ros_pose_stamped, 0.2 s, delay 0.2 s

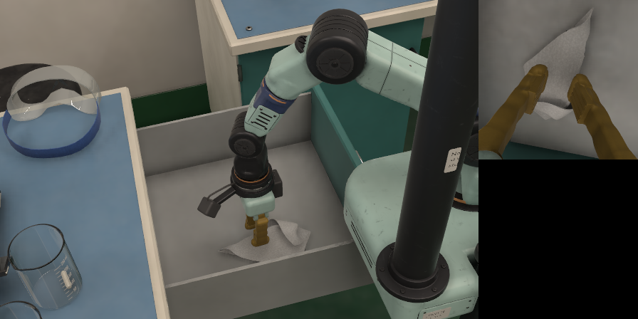R 195 285 59, 0 0 -100, 100 5 0, 23. Camera -449 408 889, 70 -11 -71, -23 -97 -7
pose: {position: {x: 0.1951, y: 0.2848, z: 0.0585}, orientation: {x: -0.689, y: -0.725, z: 0.000, w: 0.000}}
gripper: {position: 0.0228}

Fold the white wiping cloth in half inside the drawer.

pose: {position: {x: 0.2092, y: 0.2701, z: 0.0751}, orientation: {x: -0.722, y: -0.692, z: 0.001, w: -0.001}}
gripper: {position: 0.0348}
